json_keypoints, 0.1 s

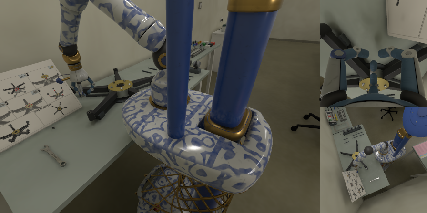R 548 84 877, 1 -1 -100, 77 -63 1, 24, tips 0 -20 132, 17 10 133, -17 10 133. Base. Camera -230 452 1296, 49 -66 -56, -82 -58 -3
{"arm": {"points": [547.2, 86.2, 996.5, 530.9, 98.3, 876.2, 564.7, 70.7, 876.8], "thumb": [0.0, -19.6, 132.4], "index": [17.5, 9.9, 132.9], "middle": [-17.1, 10.1, 132.6]}, "base": [0.0, 0.0, 0.000]}

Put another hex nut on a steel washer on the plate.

{"arm": {"points": [550.9, 141.6, 992.5, 532.6, 151.1, 872.3, 570.9, 130.4, 872.7], "thumb": [0.0, -19.8, 132.5], "index": [17.6, 9.9, 132.9], "middle": [-17.3, 10.1, 132.5]}, "base": [0.0, -0.1, 0.000]}
